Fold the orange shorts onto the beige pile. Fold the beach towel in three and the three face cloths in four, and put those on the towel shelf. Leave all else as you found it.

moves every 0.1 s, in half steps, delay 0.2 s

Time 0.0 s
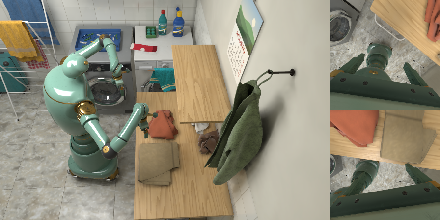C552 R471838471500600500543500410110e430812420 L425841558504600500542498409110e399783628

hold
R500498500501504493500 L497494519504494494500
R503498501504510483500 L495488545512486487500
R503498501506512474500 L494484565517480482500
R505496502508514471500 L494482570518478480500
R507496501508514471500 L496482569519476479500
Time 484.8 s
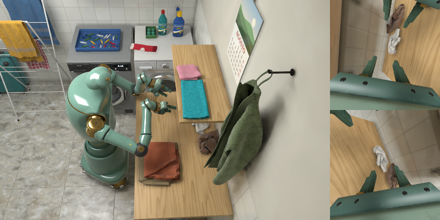C552 R526848520581553525558421482050e471842438 L516838551583550477449586502046e453874590

R523538497522520512500
R523538497522522512500
R523538497523522514500
R523536497522520512500e497514510
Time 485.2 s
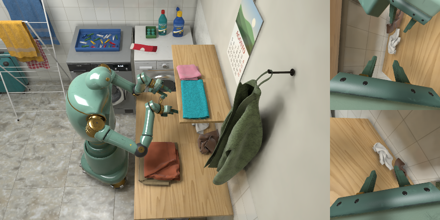C552 R531856519579558522561432461050e470847441 L516838551583550477449586502046e453874590

R526536500522522512500
R529538501524524512500
R532538504524524512500
R534538503524524512500
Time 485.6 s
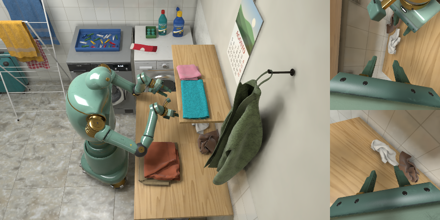C552 R536864519576562520560446440050e469851444 L516838551583550477449586502046e453874590

R534536503524526512500
R532538504524526512504
R533540506523524510500
R533540506523524510500
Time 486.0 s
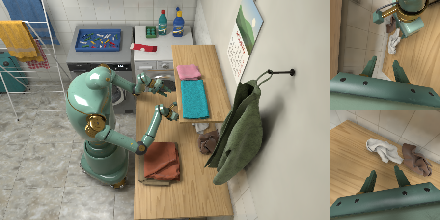C552 R543872520573566517551464422050e469855449 L516838551583550477449586502046e453874590

R533538506524526512497
R531536507524526512500
R533538506524524512500
R532538504523522510500
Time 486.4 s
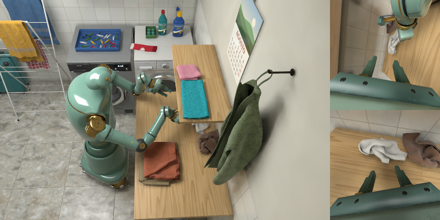C552 R551881522570569516537483409051e469858456 L516838551583550477449586502046e453874590

R530534505515514505500
R526528506504506500500
R526524506500500500504
R525522507
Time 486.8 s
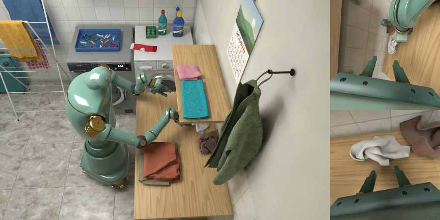C552 R558889523567572516523500403051e469859463 L516838551583550477449586502046e453874590

R524524505
R521522504499500498497
R512512504
hold
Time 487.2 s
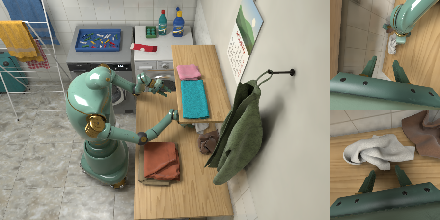C552 R564896525567572516523500403054e470857469 L516838551583550477449586502046e453874590

hold
R500498500500500500487
hold
hold
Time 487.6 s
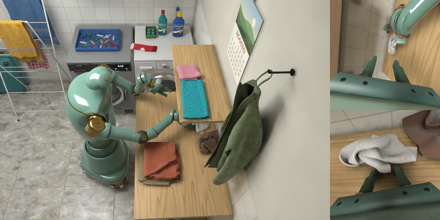C552 R565897525568572516523500403052e470856470 L516838551583550476449586502046e453874590

hold
R497498499500500500487
hold
hold
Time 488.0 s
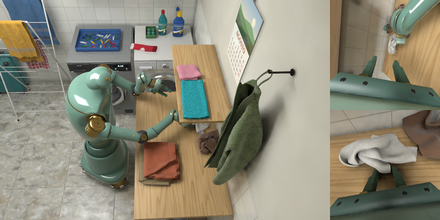C552 R565897525567572516523500403027e470856470 L516838551583550476449586502046e453874590

hold
R500498500499500498490
R500498500499500498490
R498500501500500500495
hold
